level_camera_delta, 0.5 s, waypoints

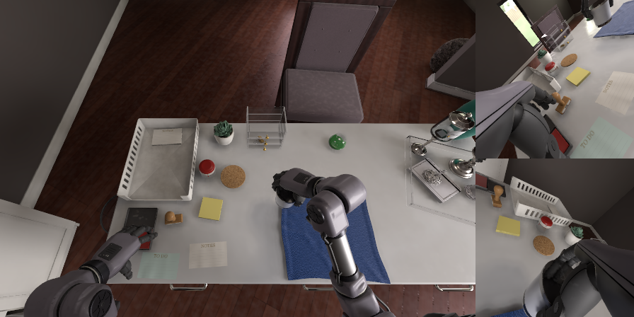R 156 656 219, 0 100 0, -71 0 71, 62, tips 15 6 124, 24 82 125, 5 84 125, -13 76 122, -34 77 110. L -274 657 44, 0 100 0, -35 0 -94, 96, tips 15 12 123, 26 -105 124, 5 -106 125, -16 -106 122, -40 -102 103. Base. Head -20 62. Camera 1544, 0 88 47, 100 0 0

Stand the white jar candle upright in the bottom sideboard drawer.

R499499499500500500485t502529497i498478497m500487498r500498500l500500500 L499500499500500500500t500500500i500500500m500500500l500500500 B447639631 E499500
